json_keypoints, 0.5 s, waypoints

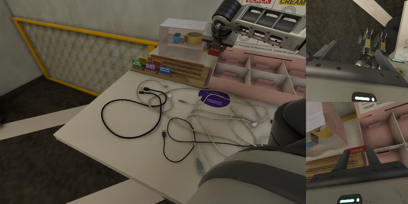R 405 -652 121, 33 -62 -71, -91 -41 -6, 49. L 233 330 412, 0 0 -100, 0 -100 0, 110. Base. Head -40 42. Camera 104 -54 364, 57 -48 -67, -64 -77 0
{"right": {"points": [365.7, -576.9, 206.6, 436.5, -637.5, 123.5, 374.0, -665.8, 119.3]}, "left": {"points": [233.1, 330.2, 532.3, 233.5, 264.9, 412.5, 233.3, 394.9, 412.2]}, "base": [0.0, 0.0, 0.000], "head": [-0.696, 0.733]}

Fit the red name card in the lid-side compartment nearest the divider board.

{"right": {"points": [332.7, -735.5, 187.8, 403.9, -796.5, 107.2, 350.7, -820.6, 100.0]}, "base": [-0.1, 0.0, 0.000]}
